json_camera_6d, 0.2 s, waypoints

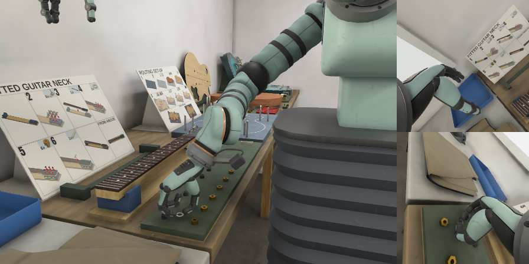R -40 169 667, 0 97 23, -94 8 -34, 5, tips 15 25 91, 15 49 92, 5 37 60. L -227 -208 598, 0 97 24, 94 8 -32, 70, tips 12 2 105, 18 -80 105, 3 -81 105. Base. Camera 329, 0 -97 -24
{"right": {"position": [-0.040, 0.169, 0.667], "rotation": [0.347, 0.220, -0.912, -0.938, 0.080, -0.338], "gripper": 0.005, "thumb": [0.015, 0.025, 0.091], "index": [0.015, 0.049, 0.092], "middle": [0.005, 0.037, 0.060]}, "left": {"position": [-0.227, -0.208, 0.598], "rotation": [0.335, -0.227, 0.914, 0.942, 0.083, -0.325], "gripper": 0.070, "thumb": [0.012, 0.002, 0.105], "index": [0.018, -0.080, 0.105], "middle": [0.003, -0.081, 0.105]}, "base": [0.000, 0.000, 0.000]}

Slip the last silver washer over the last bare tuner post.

{"right": {"position": [-0.039, 0.161, 0.664], "rotation": [0.348, 0.220, -0.911, -0.938, 0.081, -0.338], "gripper": 0.000, "thumb": [0.015, 0.030, 0.089], "index": [0.016, 0.045, 0.090], "middle": [0.005, 0.037, 0.057]}, "left": {"position": [-0.227, -0.208, 0.598], "rotation": [0.335, -0.226, 0.915, 0.942, 0.083, -0.325], "gripper": 0.070, "thumb": [0.012, 0.002, 0.105], "index": [0.017, -0.080, 0.105], "middle": [0.003, -0.081, 0.105]}, "base": [0.000, 0.000, 0.000]}
